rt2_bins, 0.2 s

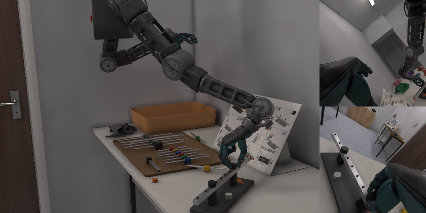R 368 -539 96, -2 -1 -100, -99 14 1, 17, tips 13 29 124, 23 60 125, 6 62 125, -10 43 55. L 359 122 459, 25 -66 -71, -24 67 -70, 96, tips 15 12 123, 21 -106 124, 4 -106 125, -13 -107 122. Base. Camera -70 -1809 579, 14 97 -20, 99 -15 -4

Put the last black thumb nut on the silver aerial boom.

0 128 128 129 128 128 130 251 127 124 129 128 130 129 128 130 129 128 128 128 128 128 128 128 128 128 0 128 128 128 128 128 128 128 128 128 128 128 128 128 128 128
